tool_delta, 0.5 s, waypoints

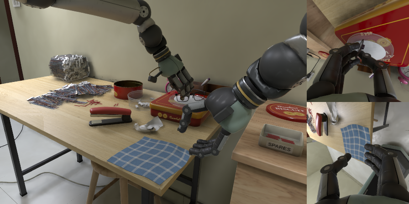R 93 230 419, -54 77 35, 64 64 -43, 33, tips 0 -26 145, 23 25 147, 0 25 147, -23 25 147. L 119 213 714, 55 84 2, -45 27 86, 0, tips 0 9 145, 23 -4 146, 0 -8 147, -23 1 144. Camera 314, 1 33 94, 100 -2 0

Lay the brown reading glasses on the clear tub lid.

R500500500500500500501t500500500i500500500m500500500r500499500 L502501502t500491496i500504498m500515493r500500499
